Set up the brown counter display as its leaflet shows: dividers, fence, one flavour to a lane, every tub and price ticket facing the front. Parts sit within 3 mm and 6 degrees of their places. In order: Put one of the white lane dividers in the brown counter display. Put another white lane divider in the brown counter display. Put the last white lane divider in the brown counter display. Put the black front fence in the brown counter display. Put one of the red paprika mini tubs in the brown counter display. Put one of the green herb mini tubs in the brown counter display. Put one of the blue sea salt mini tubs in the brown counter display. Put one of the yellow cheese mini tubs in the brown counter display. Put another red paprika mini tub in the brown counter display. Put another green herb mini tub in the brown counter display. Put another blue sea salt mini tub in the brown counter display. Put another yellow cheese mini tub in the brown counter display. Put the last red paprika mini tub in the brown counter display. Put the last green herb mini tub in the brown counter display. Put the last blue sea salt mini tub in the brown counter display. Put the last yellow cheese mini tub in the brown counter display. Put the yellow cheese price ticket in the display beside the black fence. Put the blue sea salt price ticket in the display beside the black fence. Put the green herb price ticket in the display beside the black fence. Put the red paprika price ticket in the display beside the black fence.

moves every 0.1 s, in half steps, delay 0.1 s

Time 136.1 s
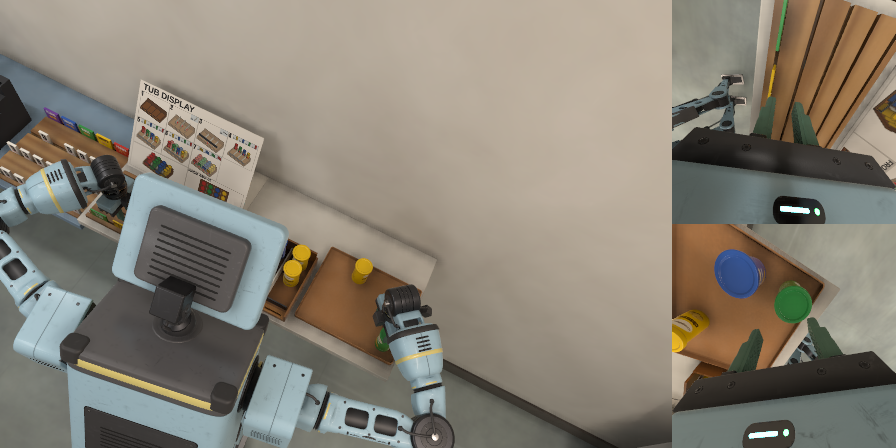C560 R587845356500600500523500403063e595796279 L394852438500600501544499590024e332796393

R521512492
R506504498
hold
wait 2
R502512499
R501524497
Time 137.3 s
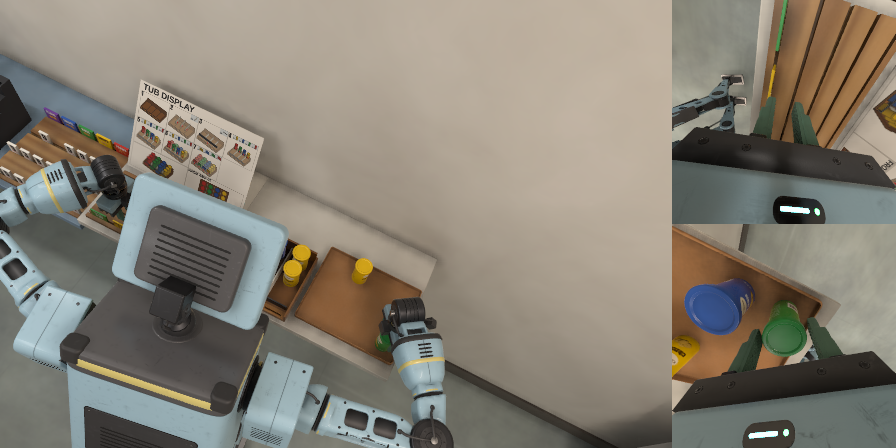C560 R589856354500600500521500402063e595796277 L394852438500600500544499590024e332796393

R502510499499500498483
hold
R500502500
hold
R498498501
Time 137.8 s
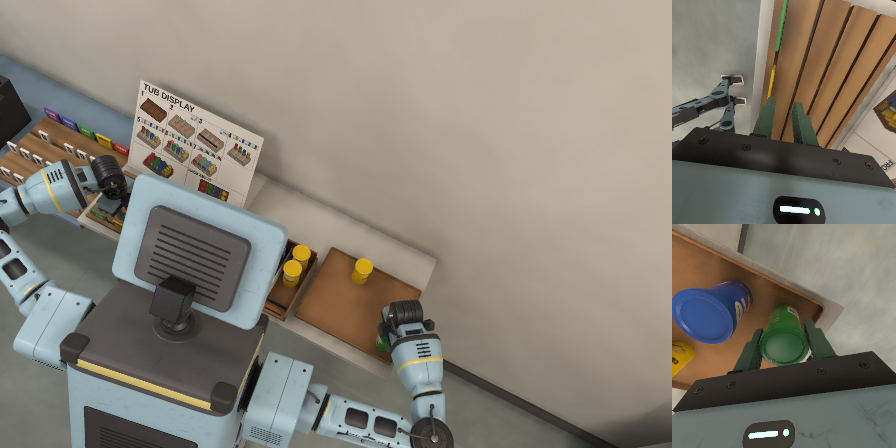C560 R590859354500600500521500402054e595796277 L394852438500600500544499590024e332796393

R500480500e501504497
R498454501500500500504e501504497
R491426504500498500500e503500503
R480404510501494502500
R460404517500486500500
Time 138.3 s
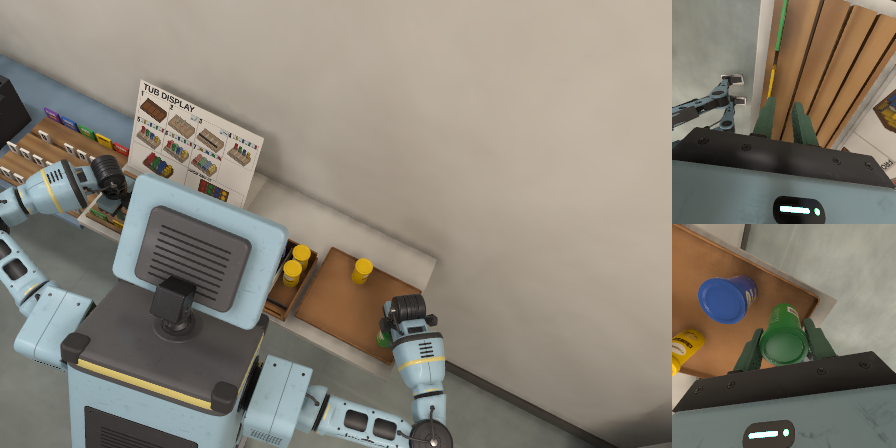C560 R588844355500600501523501403054e595796278 L394852438500600501544499590024e332796393

R436414529500480500500
R414428539500476500500
R403442543498472501500e514484589
R394458547498468501500e510476599 Le500496500
R393470549500468500500e504474606
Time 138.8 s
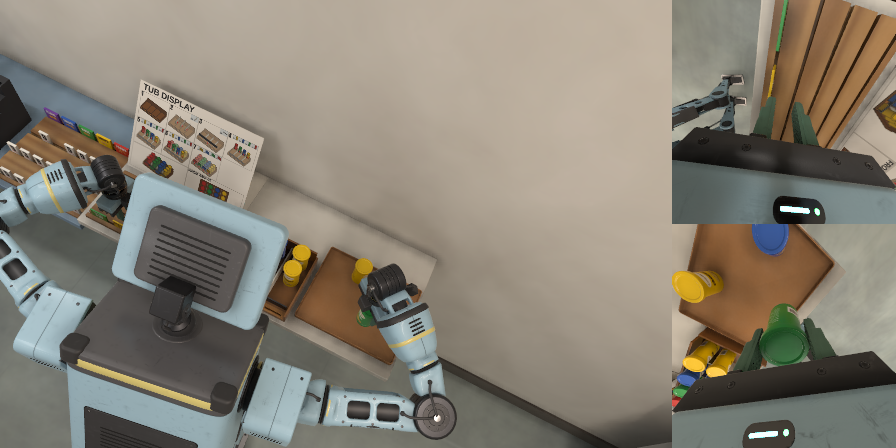C560 R565826365500600500545500411054e598793298 L394852438500600501544499590024e332795393

R386478550500468500500e496476613
R386484550501468502500e485476617
R387490551501466502500e475478619
R389494551501468502500e464480619
R387496551501468502500e451478619
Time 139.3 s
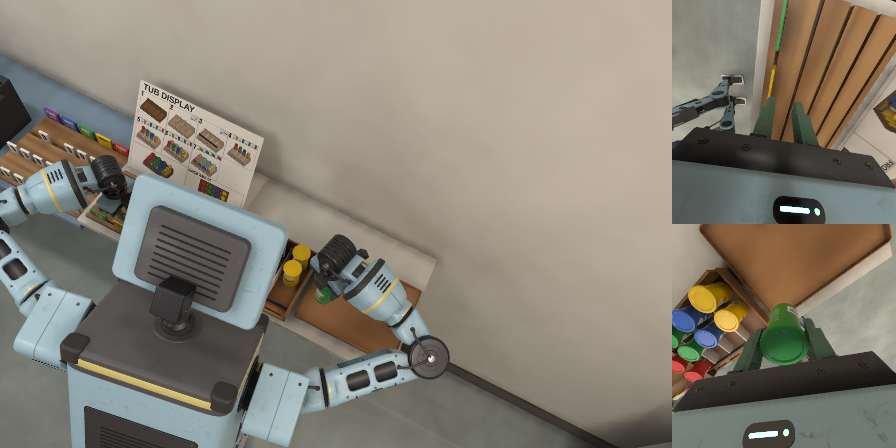C560 R534822378500600500570500428054e592786330 L394852438500600501544499590024e332796394

R387500551501468502500
R387500552502466499500
R387500552502466499500
R386502550501468502500e415490597
R384504550501468502500e410486585
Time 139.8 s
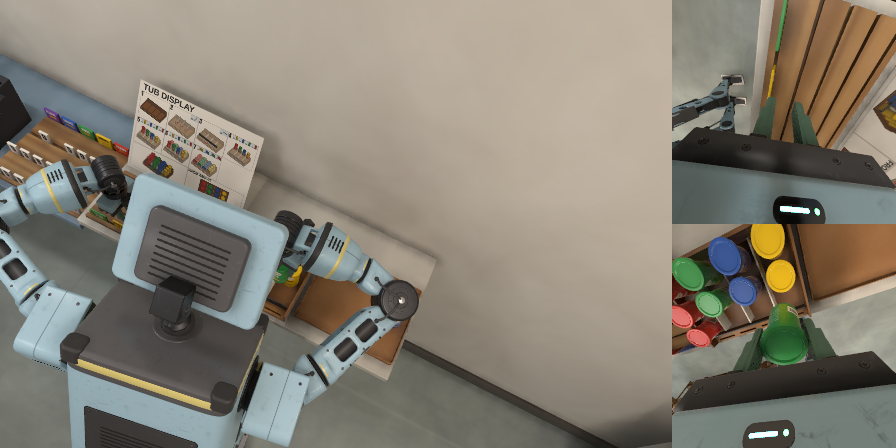C560 R503823391499600500588501453054e573783360 L394852438500600500544499590024e332796394

R390504548501468502500
R396506546503470501500
R418514538500476500500
R440518529500482500500
R468536517501490502500
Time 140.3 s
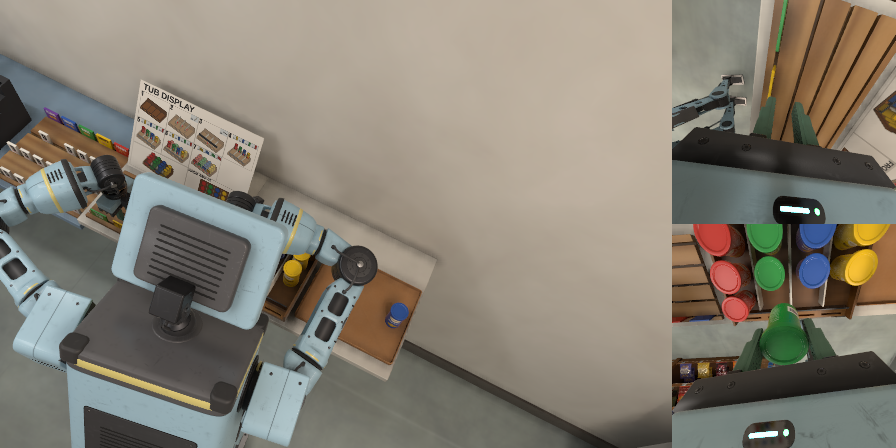C560 R479825402499600500597501476054e551783375 L394852438500600500544500590024e332796393

R490558508
R501582502
R501592502
R501578502
R500552500
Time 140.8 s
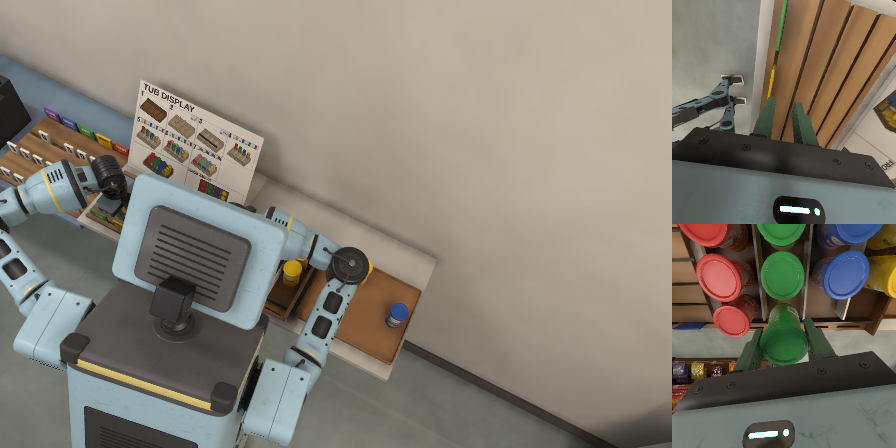C560 R477845403498600500597502477054e551794377 L394852438500600500544499590024e332796393

R500526500
R500510500
hold
hold
hold
R500500500501504497500
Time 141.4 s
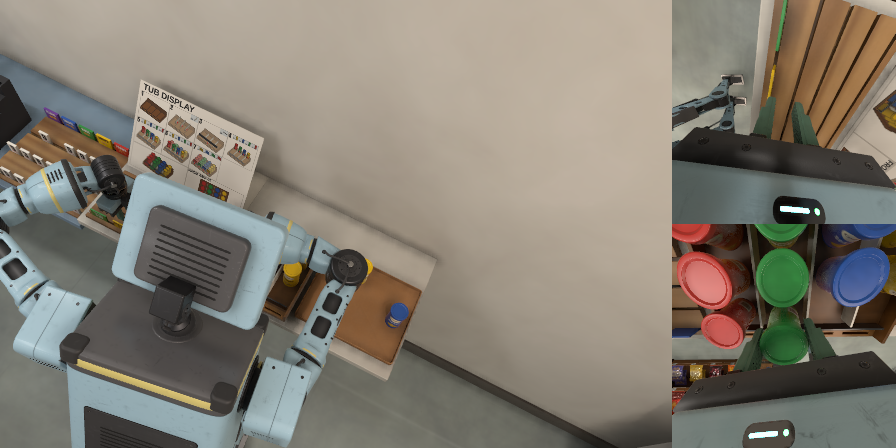C560 R477849402498600500597502477054e551796377 L394852438500600500544499590024e332796393

R498504501503506497500
R498516501501504497500
R500526500e498506501
R500526500
R501520502
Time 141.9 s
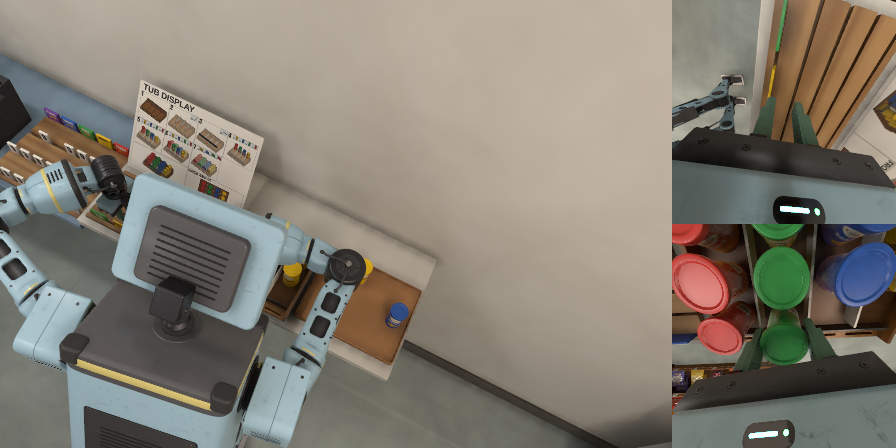C560 R477852403500600501597500474054e550797377 L394852438500600500544499590024e332796393

R501516502
R501510504
R501508502
R500508500500502500514
R500504500500502500509
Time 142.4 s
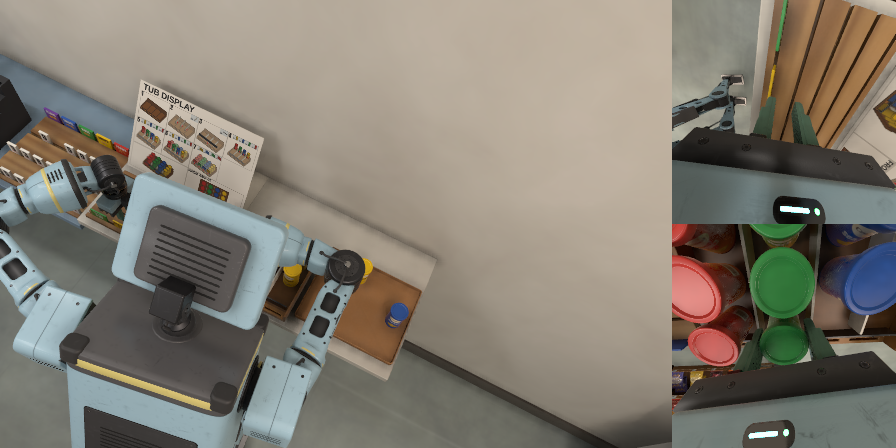C560 R477855403500600501597500474054e550798377 L394852438500600500544499590024e332796393

R500502500500500500500
hold
R500496500
R502478499
R502458499
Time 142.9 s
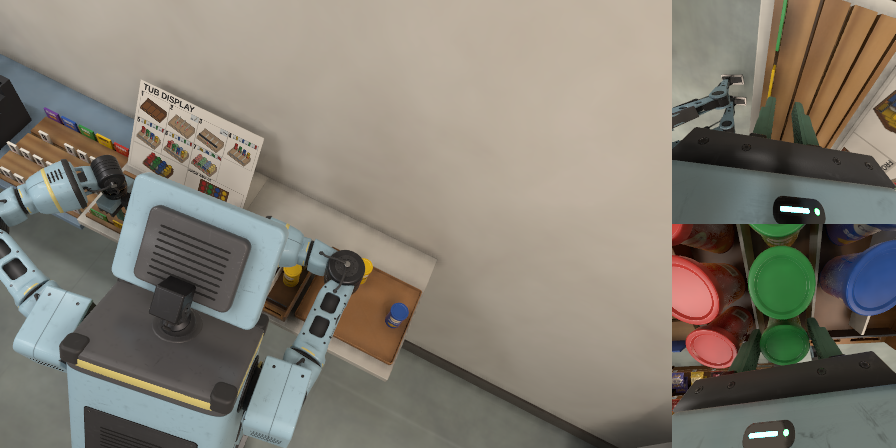C560 R477856403500600501596500474063e550798377 L394852438500600500544499590024e332796393

R500442500
R502438499
R519452493
R541470489
R572484481
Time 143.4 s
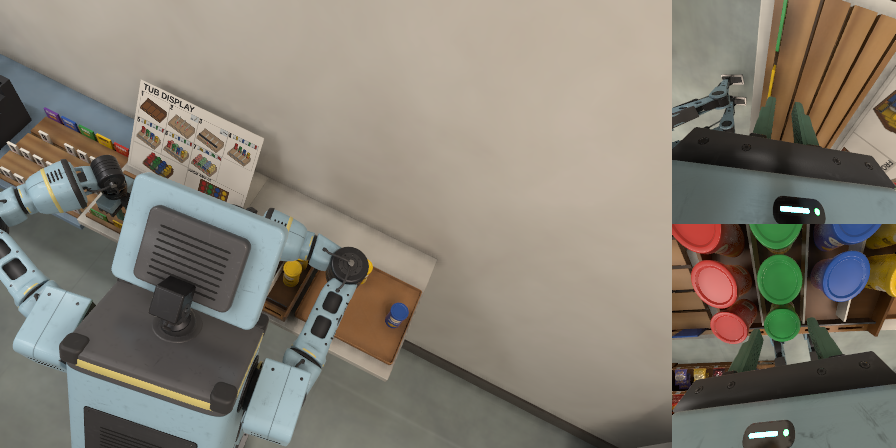C560 R480842402500600501596500474063e554791375 L394852438500600500544499590024e332796393

R599488473500502500500
R615492469
R620496467498502501500e595500417
R618498468
R618498468497502499500
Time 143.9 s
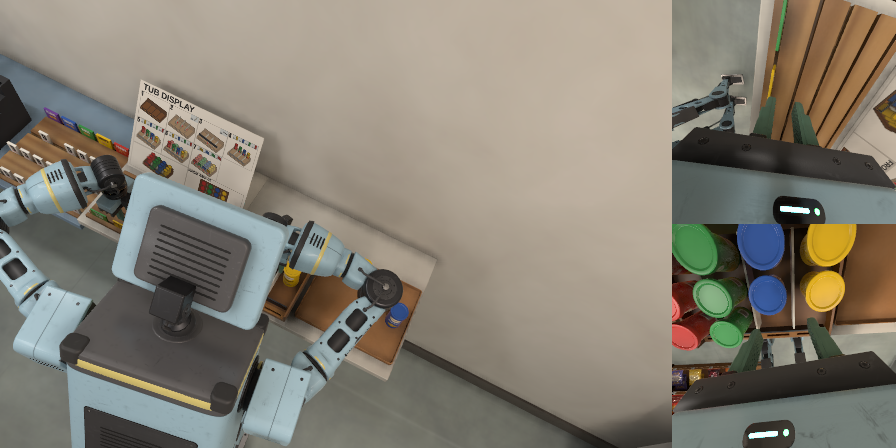C560 R505840396500600501596501472063e573791361 L394852438500600500544499590024e332796393

R620500467
R618500468500502500500
R618502468500502500500
R616502469498502501500e541502399
R618502468e534500397
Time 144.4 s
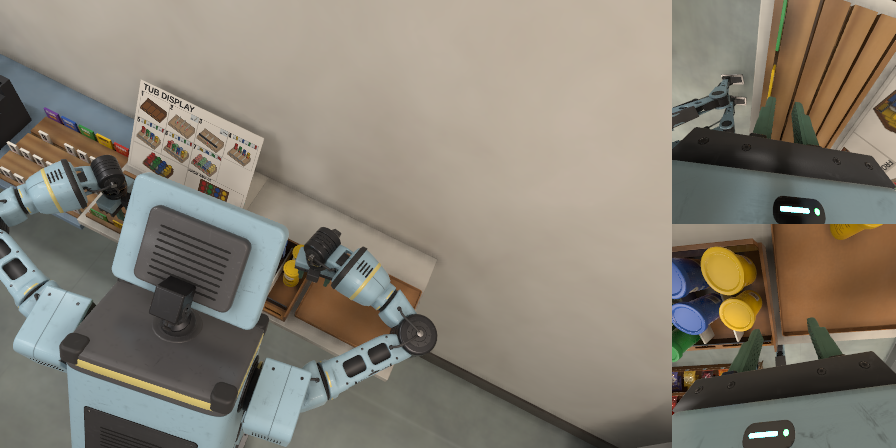C560 R540840387500600501596501471063e594794328 L394852438500600500544499590024e332796393

R618502468499502498500
R616504469499504498500
R616506469
R616508469
R616510469500502500500
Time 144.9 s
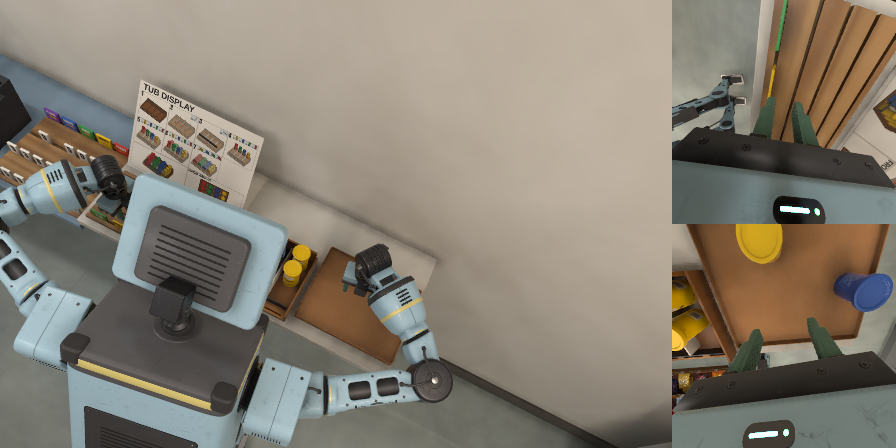C560 R568841380500600500595500469063e598796309 L394852438500600501544499590024e332796393

R611512471
R595514475500502500500
R570518482
R545520489
R521512494
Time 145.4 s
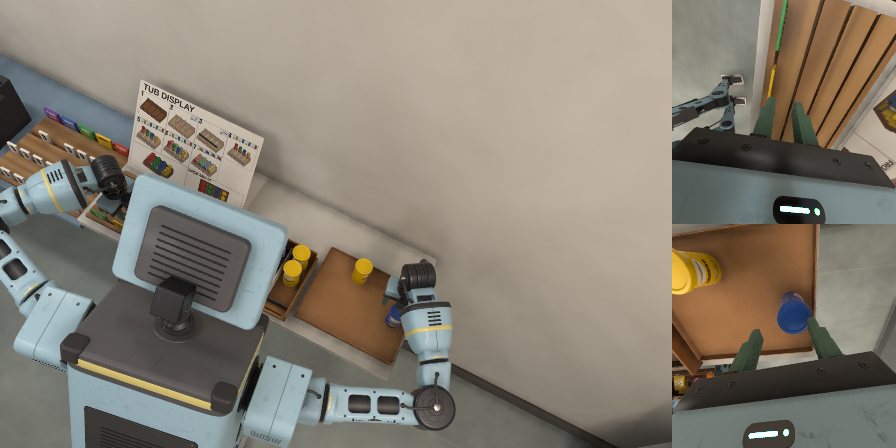C560 R596844373500600500595501468063e598797296 L394852438500600501544499590024e332796393

hold
hold
R499500503
hold
hold
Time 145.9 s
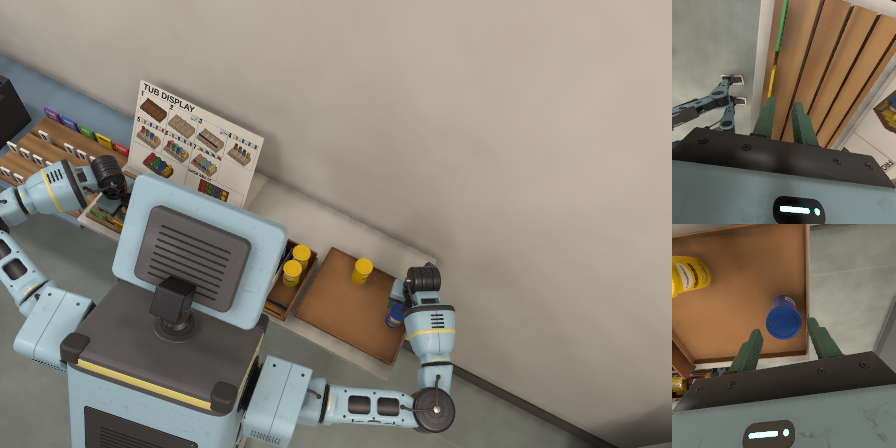C560 R598846373500600500595500468063e598797295 L394852438500600500544499590024e332796393

hold
R500512500
R501524502
R501542502
R501552504500502500500
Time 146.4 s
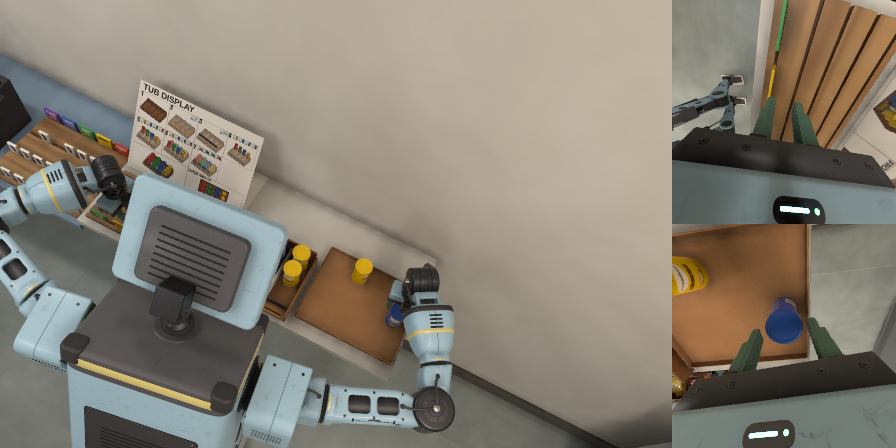C560 R598849373500600500595500468063e598798295 L394852438500600500544499590024e332796393

R501550502
R500538500
R500522500
R500512500500500500484
hold
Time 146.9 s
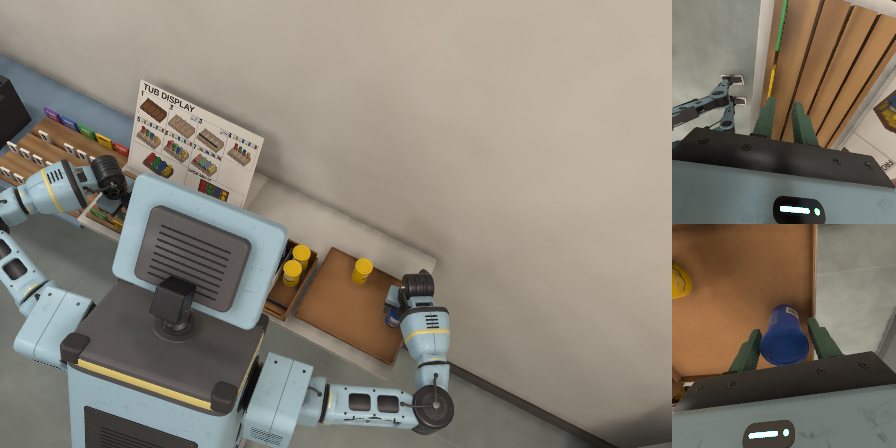C560 R598859373500600500594500467055e598800296 L394852438500600500544499590024e332796394

hold
hold
R500496500
R500476500
R497450499
R487418501e503480501
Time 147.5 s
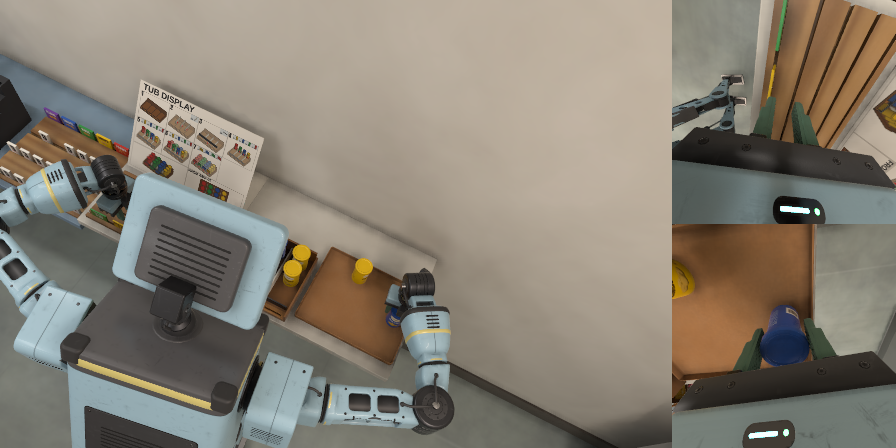C560 R598854373500600500594500467054e598799295 L394852438500600500544499590024e332796394

R474394504
R449390511
R425408516
R401428521
R385444524500502500500
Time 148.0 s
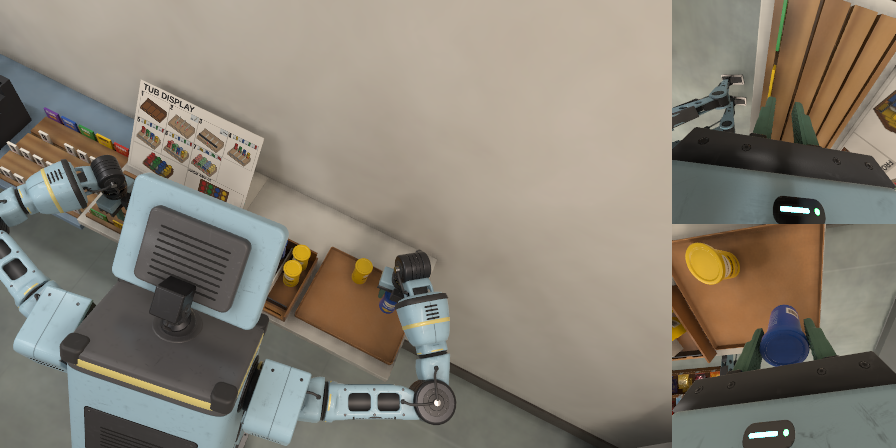C560 R585831376500600500594500467054e598794300 L394852438500600500544500590024e332796394

R377462525e496476568
R376474528
R374484529
R371492527501502502500
R369496528e467478600
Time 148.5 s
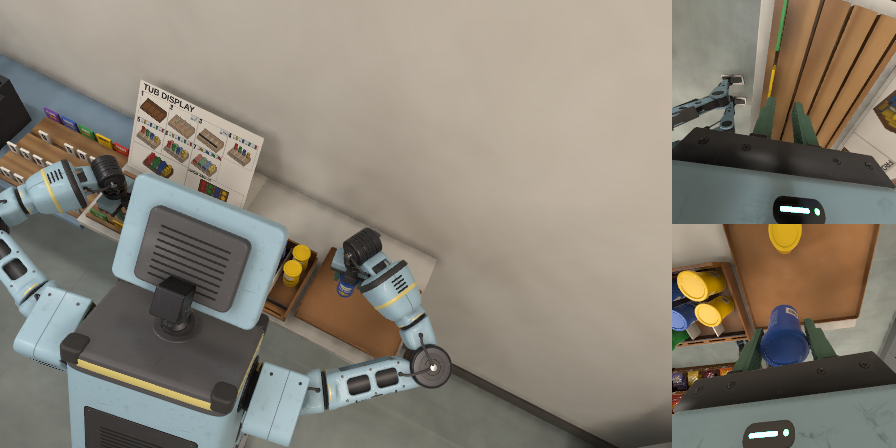C560 R549822383500600501594500465054e595788324 L394852438500600500544500590024e332796394

R368498529500502500500e460474603
R368502531500502500500e449478607
R370504530501502502500e439482604
R372506529e431480599
R378506527501502502500
